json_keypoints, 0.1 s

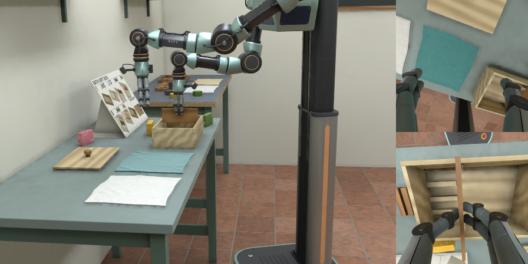R 449 -202 124, 0 0 -100, 29 96 0, 0, tips 0 -10 146, 12 7 147, -12 7 147. L 619 52 232, 0 0 -100, 0 -100 0, 126, tips 0 75 145, 12 -74 147, -12 -74 147. Base. Camera 698 1939 563, -15 -96 -24, -99 16 -2
{"right": {"points": [448.8, -202.5, 243.7, 446.2, -212.2, 123.7, 452.2, -192.7, 123.8], "thumb": [0.0, -10.3, 145.5], "index": [11.5, 7.3, 146.6], "middle": [-11.5, 7.2, 146.6]}, "left": {"points": [619.4, 51.7, 352.1, 619.1, -21.2, 232.0, 619.1, 124.9, 232.2], "thumb": [0.0, 75.2, 145.4], "index": [11.5, -74.1, 146.5], "middle": [-11.5, -74.1, 146.5]}, "base": [0.0, 0.0, 0.000]}

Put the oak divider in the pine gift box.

{"right": {"points": [448.4, -202.9, 238.7, 446.0, -212.4, 118.7, 451.8, -193.3, 118.7], "thumb": [0.0, 6.0, 138.1], "index": [11.5, -6.0, 140.5], "middle": [-11.5, -6.0, 140.5]}, "left": {"points": [619.2, 51.6, 352.1, 619.1, -21.3, 232.1, 619.0, 124.8, 232.2]}, "base": [0.2, 0.1, 0.000]}
